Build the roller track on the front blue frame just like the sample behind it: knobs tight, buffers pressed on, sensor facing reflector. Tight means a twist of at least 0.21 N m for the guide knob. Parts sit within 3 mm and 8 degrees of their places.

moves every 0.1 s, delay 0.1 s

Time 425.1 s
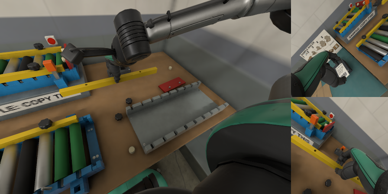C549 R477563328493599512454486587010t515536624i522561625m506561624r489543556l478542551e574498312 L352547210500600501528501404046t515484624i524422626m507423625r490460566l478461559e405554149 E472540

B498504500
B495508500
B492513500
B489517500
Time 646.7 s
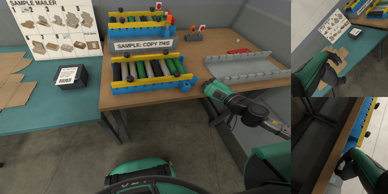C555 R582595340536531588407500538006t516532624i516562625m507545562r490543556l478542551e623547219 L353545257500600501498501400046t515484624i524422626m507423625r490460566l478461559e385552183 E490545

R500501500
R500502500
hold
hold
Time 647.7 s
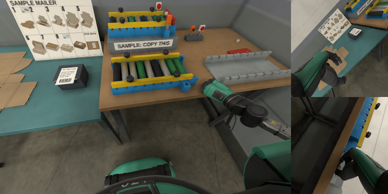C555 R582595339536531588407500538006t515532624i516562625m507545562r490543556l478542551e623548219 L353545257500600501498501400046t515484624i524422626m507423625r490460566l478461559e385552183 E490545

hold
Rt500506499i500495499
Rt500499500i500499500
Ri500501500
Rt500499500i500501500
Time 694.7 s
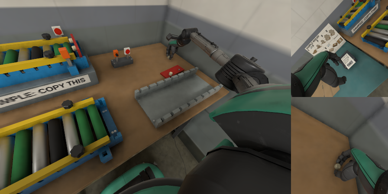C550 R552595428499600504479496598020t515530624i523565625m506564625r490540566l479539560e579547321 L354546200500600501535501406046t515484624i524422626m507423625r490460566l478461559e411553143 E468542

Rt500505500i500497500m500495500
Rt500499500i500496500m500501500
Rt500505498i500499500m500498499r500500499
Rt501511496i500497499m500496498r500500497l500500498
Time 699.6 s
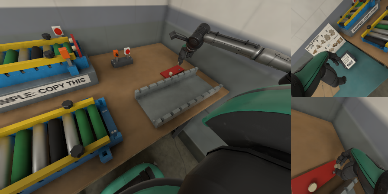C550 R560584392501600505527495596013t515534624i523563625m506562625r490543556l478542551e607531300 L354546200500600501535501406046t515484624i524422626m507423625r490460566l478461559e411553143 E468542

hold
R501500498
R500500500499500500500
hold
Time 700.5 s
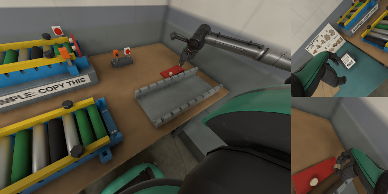C550 R561584389501600504532496595013t515534624i523563625m506562625r490543556l478542551e608530298 L354546200500600501535501406046t515484624i524422626m507423625r490460566l478461559e411553143 E468542

R500505500
R501506501
R501507501
R501508501
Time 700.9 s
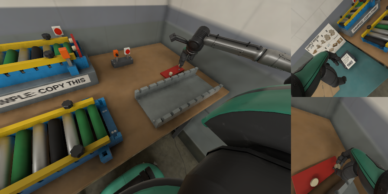C550 R561586389501600504532496595013t515534624i523563625m506562625r490543556l478542551e608531298 L354546200500600501535501406046t515484624i524422626m507423625r490460566l478461559e411553143 E468542

R501508501
R501507500
R501505500
R501504500
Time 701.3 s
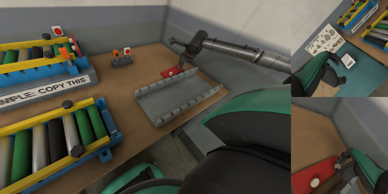C550 R561590389501600504531496595013t515534624i523563625m506562625r490543556l478542551e608531299 L354546200500600501535501406046t515484624i524422626m507423625r490460566l478461559e411553143 E468542

hold
hold
Rt499512496m500493496
hold
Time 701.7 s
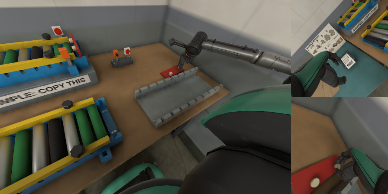C550 R561590390501600504532496595013t515534624i523563625m506562625r490543556l478542551e608531299 L354546200500600501535501406046t515484624i524422626m507423625r490460566l478461559e411553143 E468542

hold
R500500500
R500502501
hold
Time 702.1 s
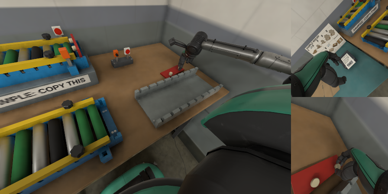C550 R561590390501600504532496595013t515533624i523562624m506561624r490543556l478542551e608531299 L354546200500600501535501406046t515484624i524422626m507423625r490460566l478461559e411553143 E468542

R500502500
R500502500
R500502500
R500503500
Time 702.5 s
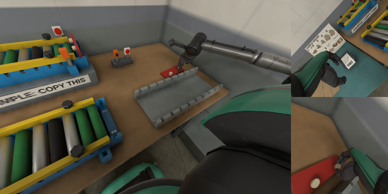C550 R561591390501600504532496595013t514533624i523562624m506561624r490543556l478542551e608531299 L354546200500600501535501406046t515484624i524422626m507423625r490460566l478461559e411553143 E468542

R500504500
R500504500
R500498501
hold
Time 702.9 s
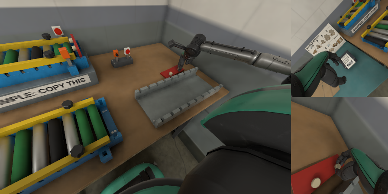C550 R561592390501600504531496595013t514533624i523562624m506561624r490543556l478542551e607532299 L354546200500600501535501406046t515484624i524422626m507423625r490460566l478461559e411553143 E468542

hold
Rt502513497m500493498
hold
hold
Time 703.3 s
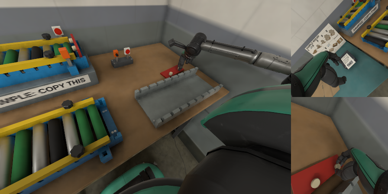C550 R561592390501600504532496595013t514533624i523562624m506561624r490543556l478542551e607532299 L354546200500600501535501406046t515484624i524422626m507423625r490460566l478461559e411553143 E468542

R500500499
R500501499
hold
R500501499
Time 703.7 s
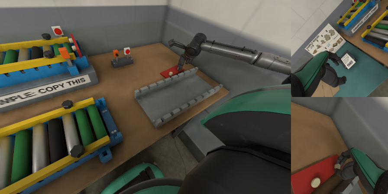C550 R561592390501600504531496595013t515533625i523563624m506561625r490543556l478542551e608532299 L354546200500600501535501406046t515484624i524422626m507423625r490460566l478461559e411553143 E468542

R500501499
R500502500
R500502500
hold
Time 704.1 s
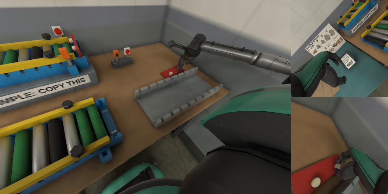C550 R561593390501600504531496595013t515533625i523563624m506561625r490543556l478542551e608532299 L354546200500600501535501406046t515484624i524422626m507423625r490460566l478461559e411553143 E468542

R500501500
R500502500
R500502499
R500502499
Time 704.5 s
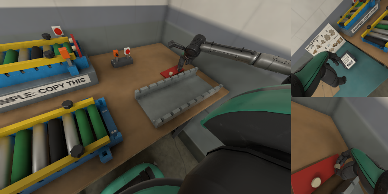C550 R561593390501600504531496595013t515533625i523563624m506561625r490543556l478542551e608532299 L354546200500600501535501406046t515484624i524422626m507423625r490460566l478461559e411553143 E468542

R500503499
hold
R500500500
hold
hold
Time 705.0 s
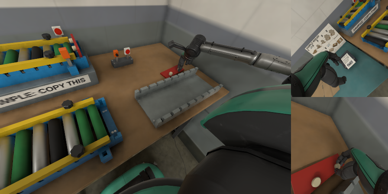C550 R561593390501600504531496595013t515534625i523563625m506561625r490543556l478542551e608532299 L354546200500600501535501406046t515484624i524422626m507423625r490460566l478461559e411553143 E468542

hold
hold
hold
Rt500511496m500495498
Rt500505498i500498499m500498499
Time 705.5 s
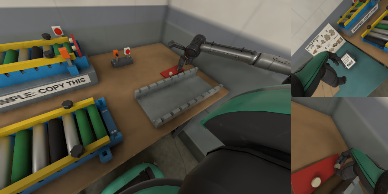C550 R561593390501600504531496595013t515534625i523563625m506561625r490543556l478542551e608532299 L354546200500600501535501406046t515484624i524422626m507423625r490460566l478461559e411553143 E468542

Rt500499500i500501500m500501500
Rt500499500m500501500
Rt500498500i500502500m500502500
Rt500498500i500502500m500502500
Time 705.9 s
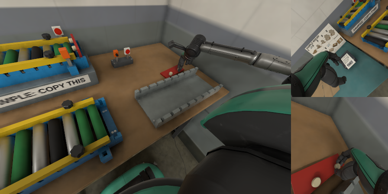C550 R561593390501600504531496595016t515532625i523564625m506562625r490543556l478542551e608532299 L354546200500600501535501406046t515484624i524422626m507423625r490460566l478461559e411553143 E468542

Rt500495500i500505500m500504500
Rt500492500i500505500m500505500r500499502l500500503
Rt500491500i500503501m500503500r500498506l500499504
Ri500500501r500499504l501498506
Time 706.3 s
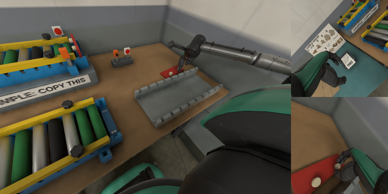C550 R561593390501600504531496595024t515528624i524569625m506567625r490543556l478542551e608532299 L354546200500600501535501406046t515484624i524422626m507423625r490460566l478461559e411553143 E468542

Rt500496500i500498500r500497504l501498503
Ri500498500r500498504l500499502
Ri500499500l500500502
Rt499500500
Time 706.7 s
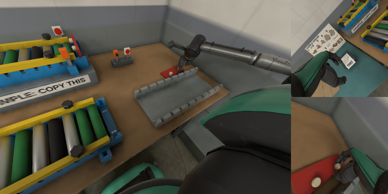C550 R561593390501600504531496595030t515523624i524568625m506568625r490539562l478540557e608532299 L354546200500600501535501406046t515484624i524422626m507423625r490460566l478461559e411553143 E468542

Rr500501502
Rt499501500l500500501
R500496500
R500490501t500502500
R500487501l501499501
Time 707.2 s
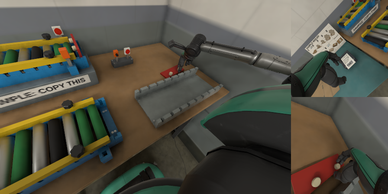C550 R561592389501600504532496595029t514523624i524568625m506568625r490540566l478540559e608532299 L354546200500600501535501406046t515484624i524422626m507423625r490460566l478461559e411553143 E468542

R500488501
R500492500
hold
hold
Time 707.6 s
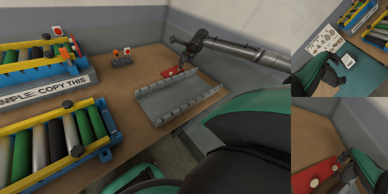C550 R561588390501600504532496595028t515525624i524568625m506568625r490540566l479539560e608531299 L354546200500600501535501406046t515484624i524422626m507423625r490460566l478461559e411553143 E468542

hold
Rt500504500i500496500m500496500
Ri500495500
Rt500504500i500495500m500496500
Rt500504500i500495500m500496500
Ri500495500m500496500
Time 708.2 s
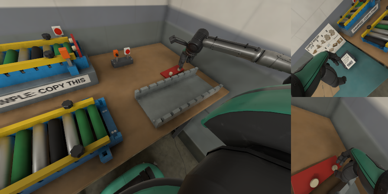C550 R561588390501600504532496595020t515528624i524564625m506564625r490540566l479539560e608531299 L354546200500600501535501406046t515484624i524422626m507423625r490460566l478461559e411553143 E468542

Rt500503500i500495500m500496500
Rt500504500i500495500m500496500
Rt500504500i500495500m500496500
Rt500504500i500494500m500496500
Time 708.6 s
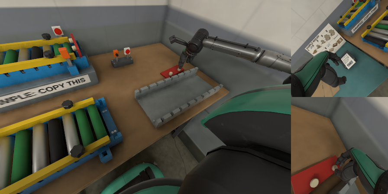C550 R561588390501600504531496595011t515532624i524558626m506559625r490540566l479539560e608531299 L354546200500600501535501406046t515484624i524422626m507423625r490460566l478461559e411553143 E468542

Rt500504500i500494500m500495500
Rt500504500m500495500
Rt500504500m500495500
Rt500504500
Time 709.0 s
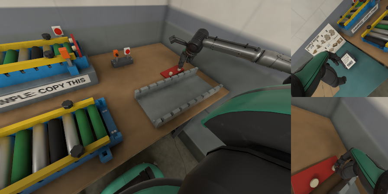C550 R561588390501600504531496595000t515537624i524551626m506553625r490540566l479539560e608531299 L354546200500600501535501406046t515484624i524422626m507423625r490460566l478461559e411553143 E468542

Rt500504500
Rt500502499i500499499
Rt500506498i499497499m500497499r500500499l500500499
Rt501511496i498494498m499494497r500500497l500500497
